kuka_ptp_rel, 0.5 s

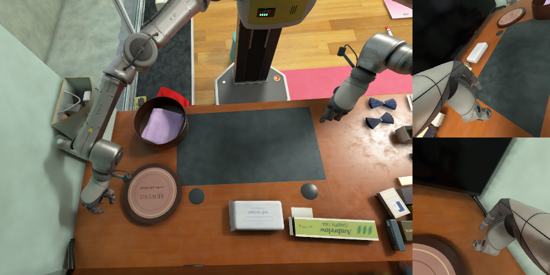R joints 73 61 -105 25 -72 25 -147, 820 -680 70, 26 -6 -96, 70 -68 23, 13, tips 15 30 134, 16 71 135, 7 47 81, -10 44 71. L joints 65 64 -52 118 -109 67 -146, 540 120 154, 0 0 -100, -82 57 0, 32, tips 13 -18 134, 16 -83 136, 6 -47 80, -11 -43 72. Torso joints 608. Camera 882 -266 856, -36 -5 -93, 3 100 -7

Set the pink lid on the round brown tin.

R: PTP_REL {A1 -2.89, A2 -2.05, A3 1.39, A4 -2.64, A5 1.37, A6 -1.51, A7 -1.61}
L: PTP_REL {A1 2.38, A2 -6.55, A3 -1.06, A4 -3.20, A5 -4.30, A6 2.76, A7 8.12}
L: GRIP(31.8)
